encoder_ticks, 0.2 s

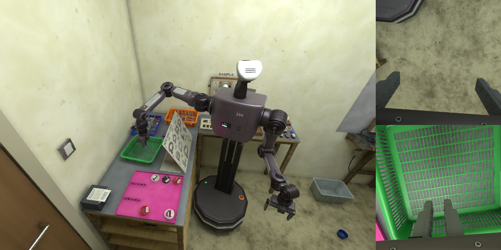R joints 82 105 -100 97 -72 -4 -17, 279 -593 910, 0 -6 -100, -99 -15 1, 15. L joints -17 1 20 119 25 -105 -43, 324 368 841, 0 0 -100, 0 100 0, 110. Torso joints 777. Base. Camera 991 143 1818, -72 -37 -59, -46 89 0
2977,3243,914,3153,1232,2005,1854,15,1856,2054,2272,3404,2331,857,1560,110,777,0,0,2048

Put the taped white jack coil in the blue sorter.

2970,3151,936,3125,1233,2005,1731,15,1855,2053,2272,3404,2331,857,1559,110,776,0,0,2048
